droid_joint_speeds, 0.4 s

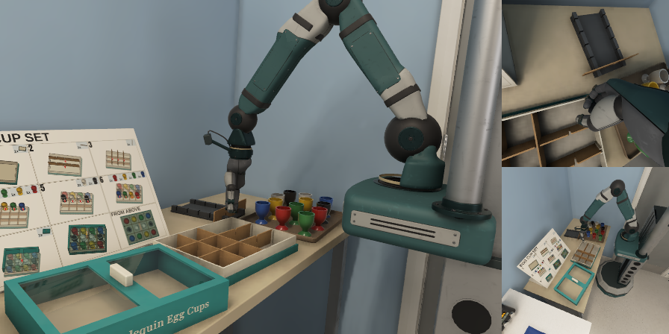R joints -7 27 120 33 65, 465 84 75, -31 51 -80, 42 -68 -60, 8, tips 15 41 124, 22 62 105, 5 65 109. Torso joints 618. Base. Camera -95 908 354, 52 -84 -16, -84 -53 6

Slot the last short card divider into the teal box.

[0.19, 0.13, -0.25, 0.13, -0.82, 0.92, 0.000, 0.000, 0.000, 0.000, 0.000, 0.000, 0.000, 0.000, 0.000, 0.000, 0.000, 0.000, 0.000]
